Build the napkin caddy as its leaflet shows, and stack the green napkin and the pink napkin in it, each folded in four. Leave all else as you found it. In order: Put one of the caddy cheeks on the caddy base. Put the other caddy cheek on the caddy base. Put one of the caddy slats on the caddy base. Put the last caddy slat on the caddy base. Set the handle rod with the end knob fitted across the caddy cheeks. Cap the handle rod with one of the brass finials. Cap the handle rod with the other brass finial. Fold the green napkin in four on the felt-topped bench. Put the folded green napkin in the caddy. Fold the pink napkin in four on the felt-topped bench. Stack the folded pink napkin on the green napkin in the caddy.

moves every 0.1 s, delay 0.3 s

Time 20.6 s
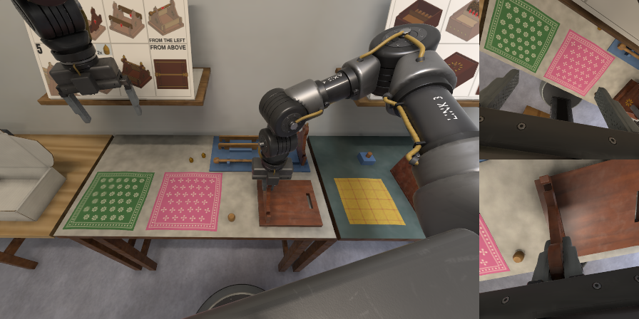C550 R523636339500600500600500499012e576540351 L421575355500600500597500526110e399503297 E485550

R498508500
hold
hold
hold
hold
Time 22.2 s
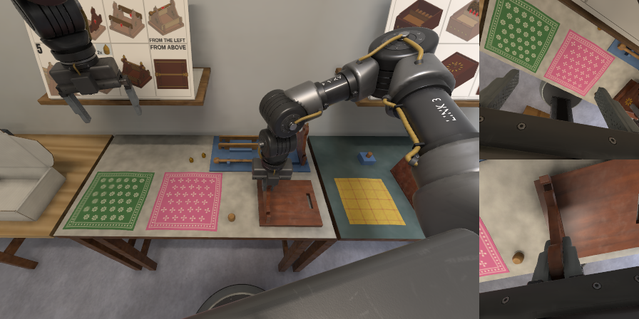C550 R523637339500600500600500499012e576541351 L421575355500600500597500526110e399503297 E485550

R499494500
R499492500
R499491500
R499491499
R499490499
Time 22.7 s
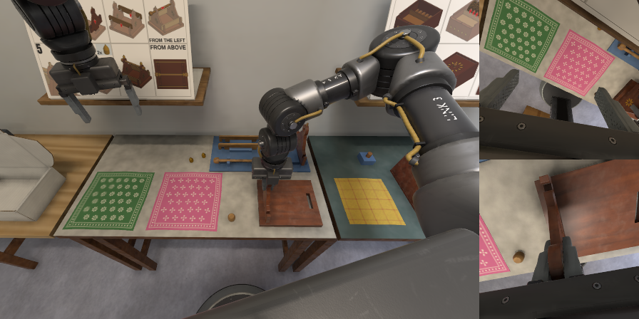C550 R523635339500600500600500499012e576541351 L421575355500600500597500526110e399503297 E485550

R500491499
R500493499
R499498499
R499504499
R500508500
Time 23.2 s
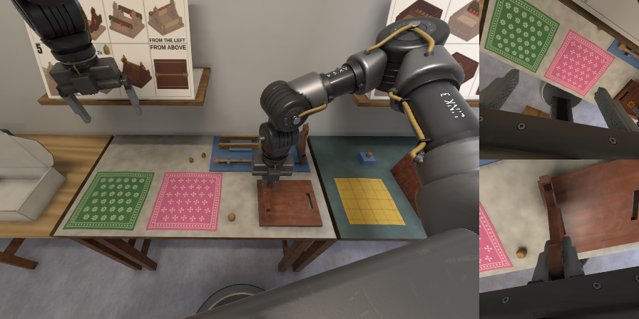C550 R523631339500600500600500499012e577537350 L421575355500600500597500526110e399503297 E485550

R501509500
R500509500
R500509500
R500510500
R500513500
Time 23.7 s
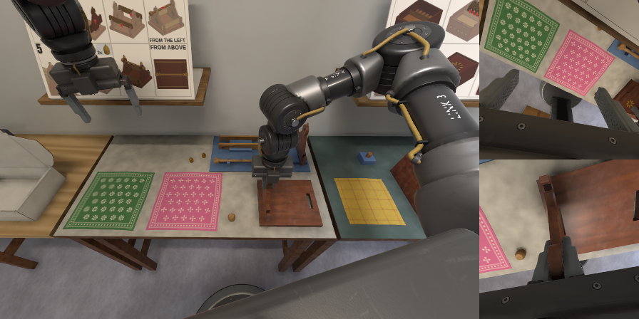C550 R523633339500600500600500499012e576539350 L421575355500600500597500526110e399503297 E485550

R500514500
R500515500
R500515501e499509501
R501517501e499509501
R501520501
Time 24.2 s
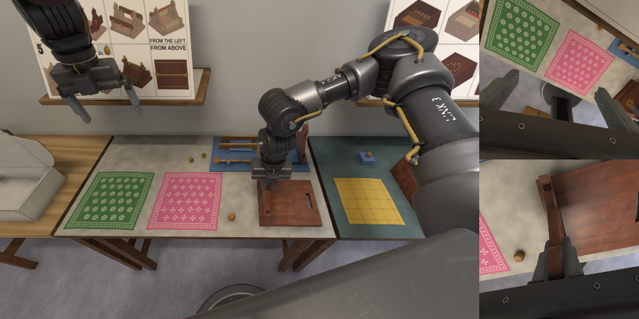C550 R523635339500600501600500499012e576541352 L421575355500600500597500526110e399503298 E485550

R501521501
R501524501
R501526501 L500501504
R500502504 L500502505
hold
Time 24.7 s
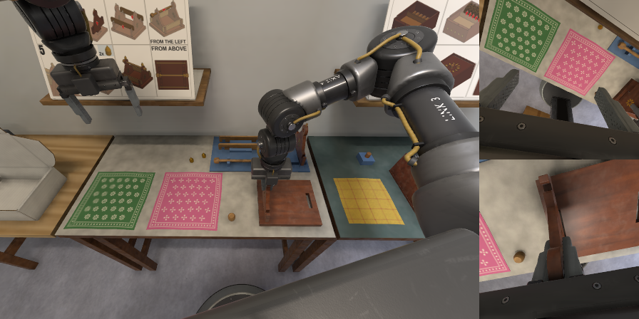C550 R523636340500600501600500499012e576541353 L421575355500600500597500526110e399504299 E485550

R500502504500500500500
hold
hold
R501500499
R502498500
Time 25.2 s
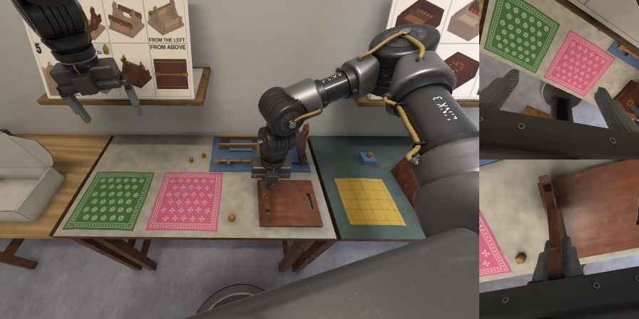C550 R522635340500600500600500499012e576540350 L421576355500600500597500526110e399503297 E485550

R502497499
R502496497
R501497495501500500500
R501498496
hold
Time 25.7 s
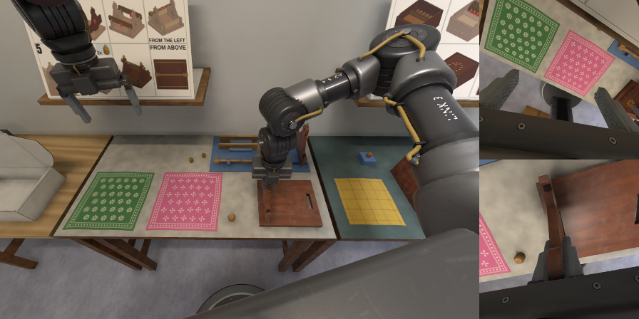C550 R523635339500600501600500499012e576540350 L421576355500600500597500526110e399503297 E485550

hold
R500500500
hold
hold
hold
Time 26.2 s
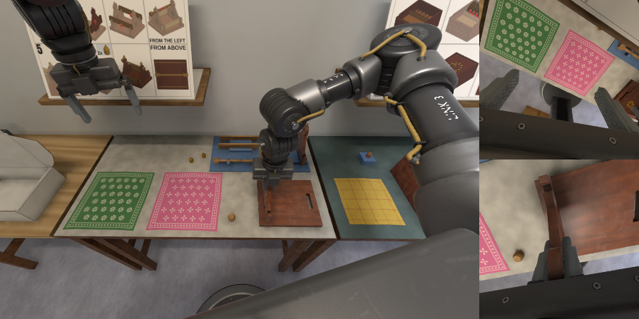C550 R523635338500600501600500499012e576540351 L421576355500600500597500526110e399503297 E485550

R500500501
hold
R500500501
hold
R500501500
R500503499
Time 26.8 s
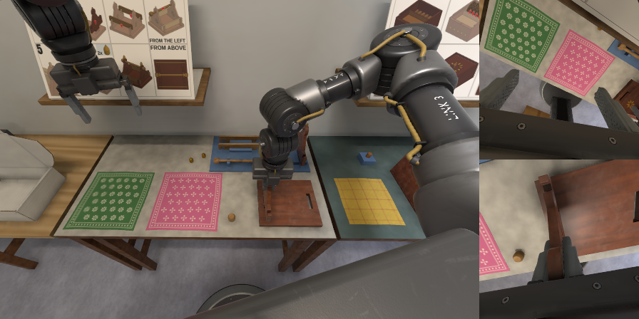C550 R523635339500600501600500499012e576540351 L421576355500600500597500526110e399503297 E485550

R500505500
R500505500
R500504500
R500503500
R500503499
R500503499
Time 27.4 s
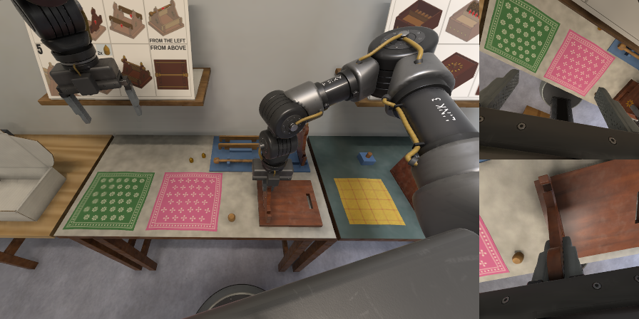C550 R523637339500600501600500499012e576541351 L421576355500600500597500526110e399503297 E485550

R500504499
R500504500
R500504500
R500504500
R500504500
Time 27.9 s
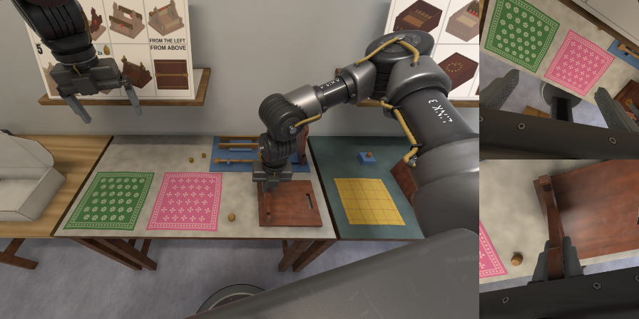C550 R523639339500600502600500499012e575543351 L421576355500600500597500526110e399503297 E485550

R500504500
R500505499
R500507499
R500508499
R500510499
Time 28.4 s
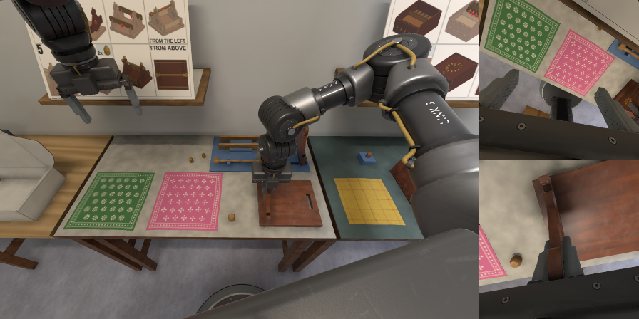C550 R523640339500600501600500499012e575544351 L421576355500600500597500526110e399503298 E485550

R500511499
R501513499
hold
hold
R501511499
R501509499
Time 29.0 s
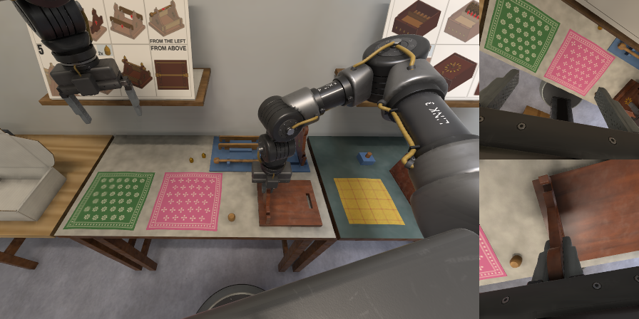C550 R523640339500600501600500499012e576544352 L421576355500600500597500526110e399504298 E485550

R500507499
R500505499
R500503499
R501501500
R501500500
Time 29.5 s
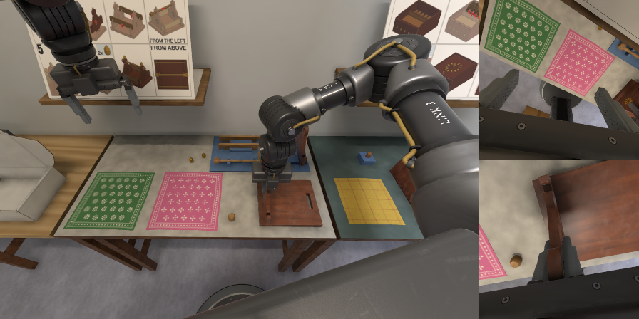C550 R523640339500600501600500499012e576544351 L421576355500600500597500526110e399504298 E485550

R501498500
hold
hold
hold
R500500500
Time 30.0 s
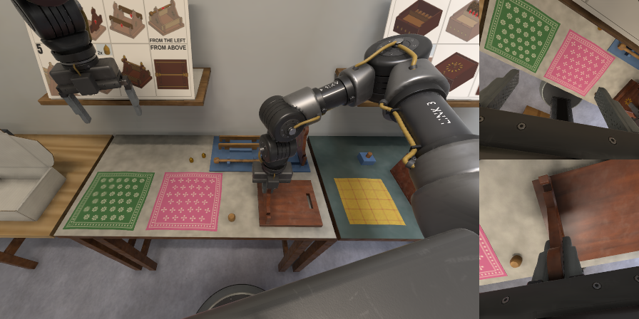C550 R523639339500600501600500499012e576544351 L421576355500600500597500526110e399503297 E485550

R500502500
R500503500
R500503500
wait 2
R500503499
hold
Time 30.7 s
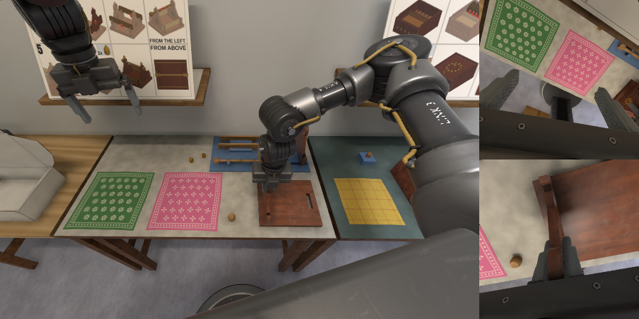C550 R523640339500600501600500499012e576544351 L421576355500600500597500526110e399503298 E485550

hold
R500503499501500500530
hold
hold
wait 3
R500501499
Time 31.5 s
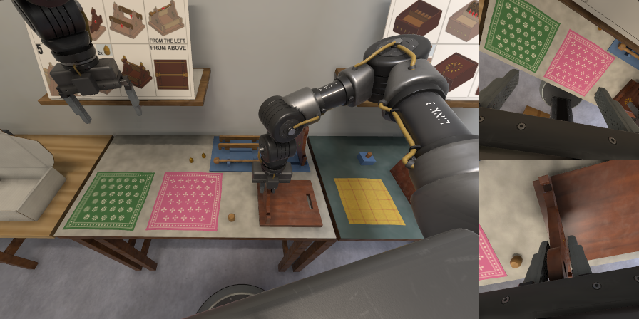C550 R523640339500600502600500499033e576544351 L421576355500600500597500526110e399503298 E485550

R500497498
R500489498500500500500e499488499
R501478499
R501471499499500500505
R501467499
R500467499499500500503e503469494
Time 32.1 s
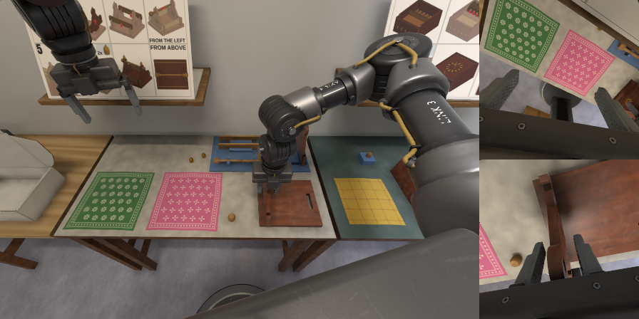C550 R523638338500600502600500499042e576543351 L421576355500600500597500526110e399503297 E485550

R500467499e501463492
R501469501499500499500e501465491
R503470504
R509477512499500500500
R516488525 L501500500
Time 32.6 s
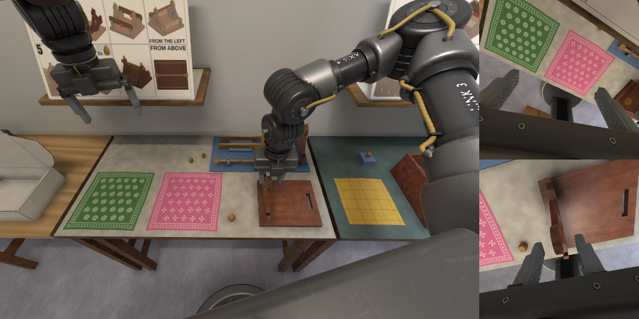C550 R524621338500600501600500499045e578525347 L421576355500600500597500526110e398504297 E485550

R524496536
R528500543500500500504
R530500545
R530500545e517503495
R531500544500500500497e514501495
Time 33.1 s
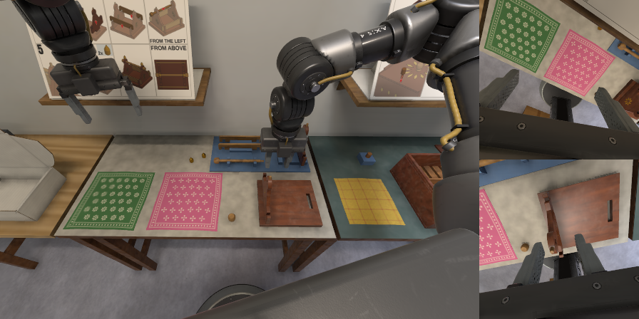C550 R529613347500600500600500499045e586521345 L421576355500600500597500526110e399504298 E485550

R530500541
R530501541
R529501542
R530500544501501499500
R529498545
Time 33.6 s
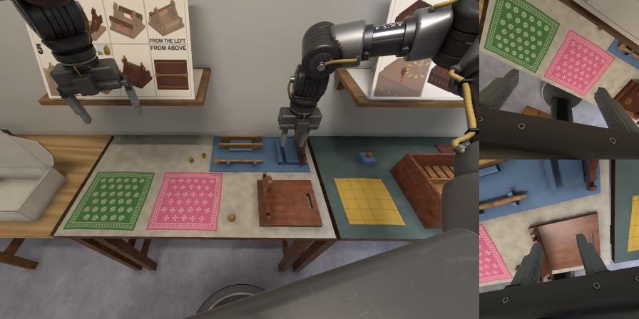C550 R544613369500600499600500499046e595523342 L421576355500600500597500526110e399504298 E485550

R528498542
R526500538
R521506529501500500503
R513513519
R505519510
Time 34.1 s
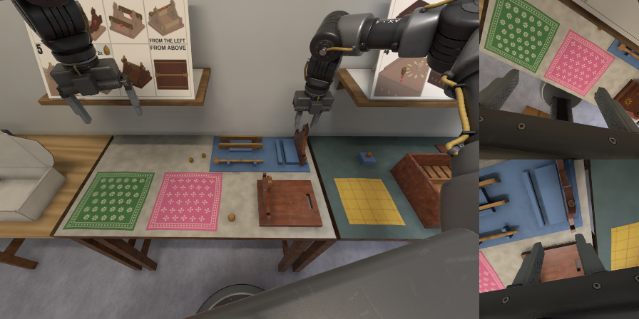C550 R561613392500600499600500498046e592526344 L421576355500600500597500526110e399503297 E485550

R501525504500500499494
R499527502501500499493
R500528499
R501528498500500500494
R501529498
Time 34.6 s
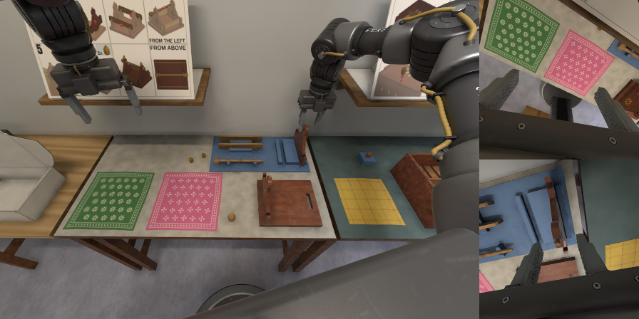C550 R565621399500600499600500499049e589533347 L421576355500600500597500526110e398503297 E485550

R500525499
R500519500
R500511501
hold
hold
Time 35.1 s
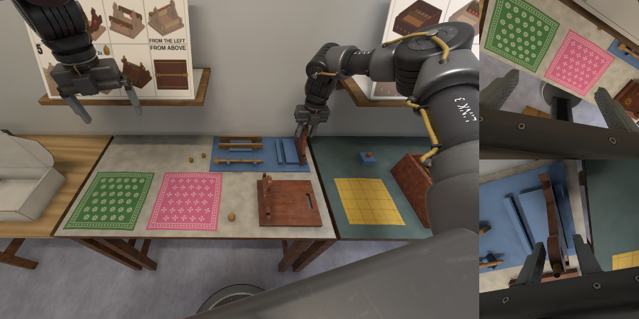C550 R565634399501600499600499499041e589540348 L421576355500600500597500526110e398503297 E485550

R500499500
R500500500501500500460
hold
hold
hold
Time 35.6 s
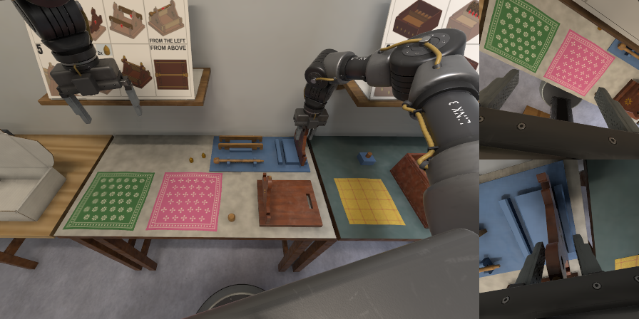C550 R566637399501600499600499499041e588542348 L421576355500600500597500526110e398503298 E485550

hold
R500499500
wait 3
R500499499500500500500
hold
hold
R500498500
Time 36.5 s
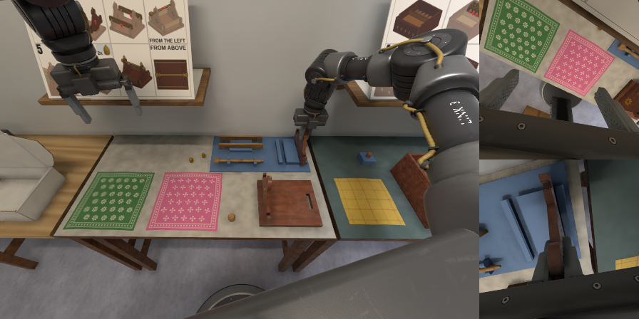C550 R565637399501600500600499499012e589542348 L421576355500600500597500526110e399503297 E485550

hold
R500499500
hold
R500497500
R500493499
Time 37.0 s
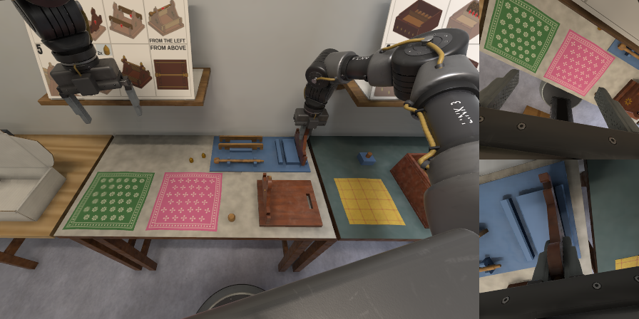C550 R565637399500600500600500499012e589541348 L421576355500600500597500526110e399503297 E485550

R500488499
R500485500
R500482501
R499482500
R500484498
R501487495
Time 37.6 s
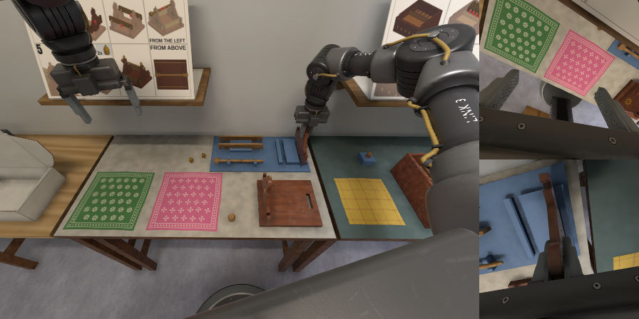C550 R566632399500600500600500499012e590538347 L421576355500600500597500526110e399503297 E485550

R501490491
R500492486
R499494476
R498496467
R498499459
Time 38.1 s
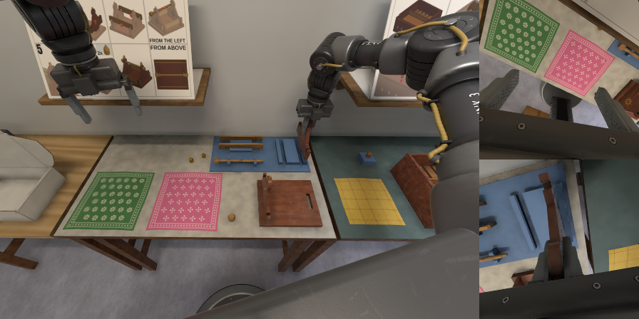C550 R566626397501600500600499499012e593534345 L421576355500600500597500526110e399503297 E485550

R500501457
R500501457
R499501458
R497500458
R497500458
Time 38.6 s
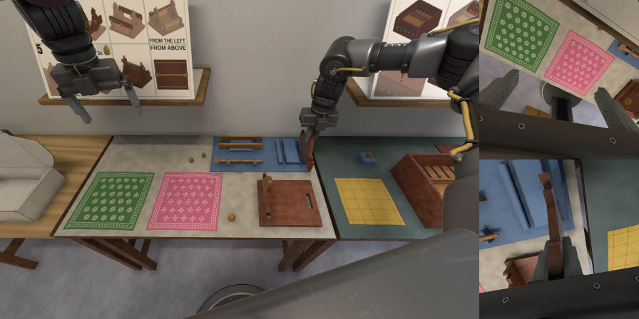C550 R565625379501600500600499499012e607533339 L421576355500600500597500526110e398503298 E485550

R498501457
R497501458
R497501458
R497500459e509497494
R498500463
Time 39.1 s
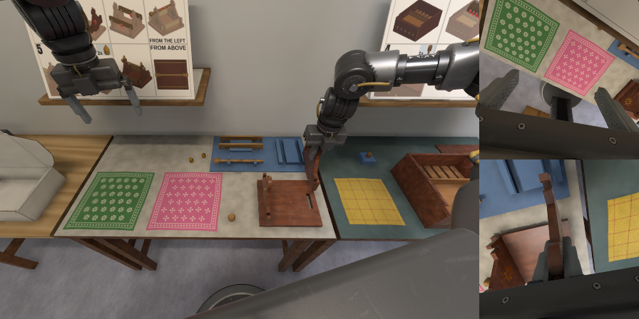C550 R564625360501600500600499499012e614534335 L421576355500600500597500526110e399504297 E485550

R499500468
R500503478
R501506487
R501509495
R501511498
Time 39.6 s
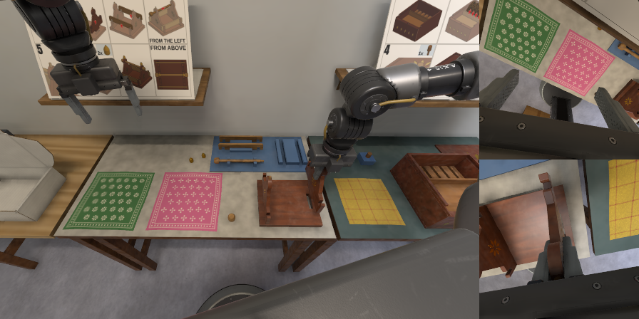C550 R563626340501600500600499499012e618534332 L421576355500600500597500526110e399504298 E485550

R500512499
R499511499
R499508499
hold
hold
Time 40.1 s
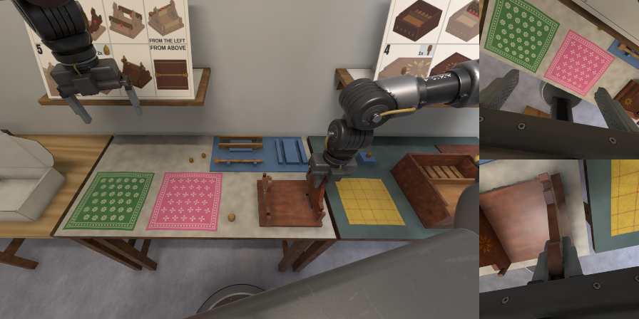C550 R563630338501600500600499499012e618537333 L421576355500600500597500526110e398504297 E485550

hold
R499498501
hold
hold
hold
R500501500
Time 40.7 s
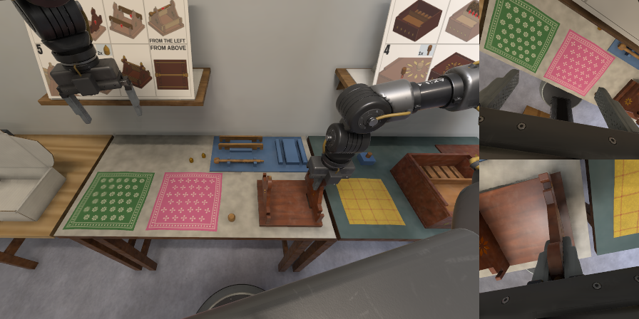C550 R563633338500600500600500499012e617539333 L421576355500600500597500526110e398504297 E485550

R500502500
R500503501
R500503501
R500504500
R500504499
R500504499
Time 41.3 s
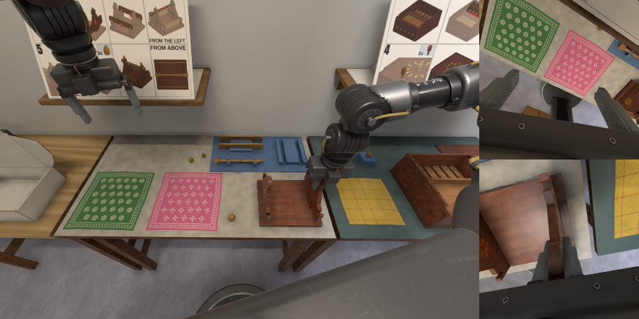C550 R563633338500600500600500499012e617539333 L421576355500600500597500526110e398503297 E485550

R500504500
R500504500
R499503500
R499503500
R499504500
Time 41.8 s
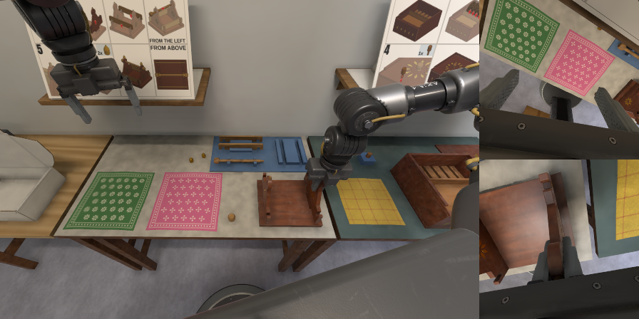C550 R563635338501600500600499499012e617541334 L421576355500600500597500526110e398504298 E485550

R500504500
R500504500
R500503500
R500503500
R500503500500500501500
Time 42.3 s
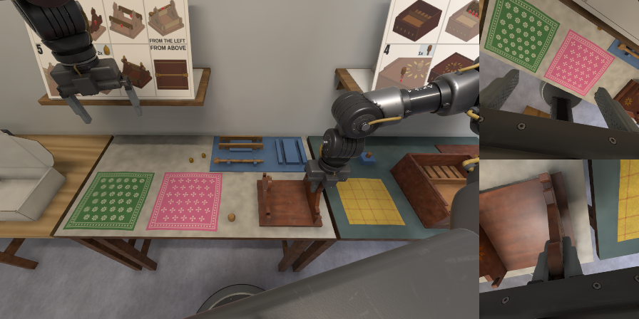C550 R563638338501600500600499499012e616542334 L421576355500600500597500526110e398503297 E485550

hold
hold
hold
hold
R500501500
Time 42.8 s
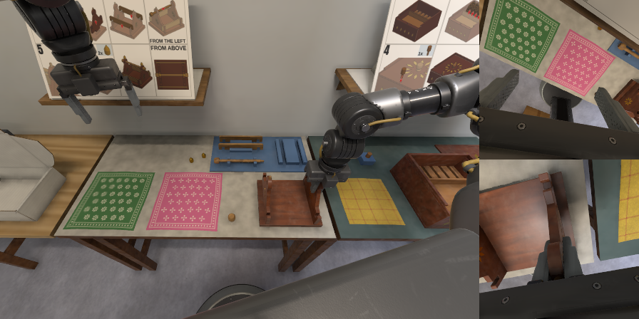C550 R563638338500600500600500499012e617542334 L421576355500600500597500526110e398504298 E485550

R500499500500500500530
hold
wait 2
R500499500
hold
R500499500
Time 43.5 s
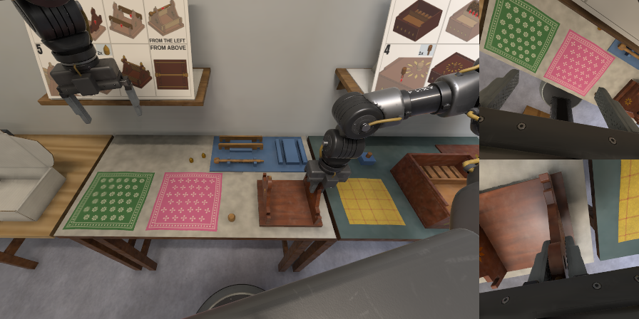C550 R563638338500600500600500499026e617542334 L421576355500600500597500526110e399503297 E485550

R500495500
R500489501
R500481501e501485497
R500474500
R500469500
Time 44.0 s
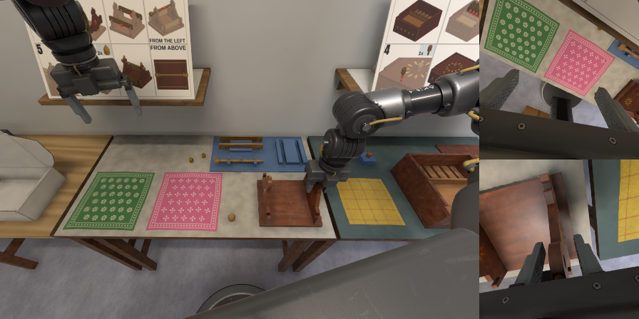C550 R563636338500600500600500499042e617541334 L421576355500600500597500526110e398503297 E485550

R500469500
R500468500
R500469501499501500500e502475492
R497474503499503500500e498472494
R492481506499506501503
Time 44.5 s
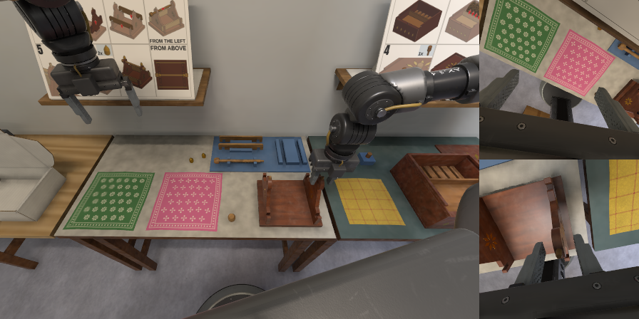C550 R563623338500600500600500499042e619532331 L421576355500600500597500526110e398504298 E485550

R486490512498510502500
R482497518497515503495
R479502522497518503500
R478504523497519503494
R477504523498519504500
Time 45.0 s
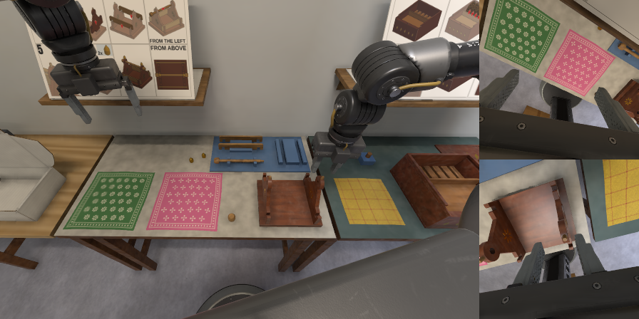C550 R560613341498600499600502491045e617524330 L421576355500600500597500526110e399504298 E485550

R478504523498518504500
R478503523498518504500e484502510
R478502523497519504500
R477502524497519504503
R478504524497519504497
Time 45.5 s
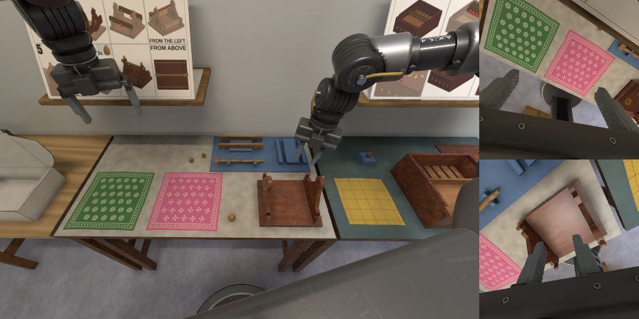C550 R550615352492600495591506460039e610526335 L421576355500600500597500526110e399504297 E485550

R480504523498519503500
R481504523498519503493
R480504523498519504500
R478505524497519504500
R478506525497519504500
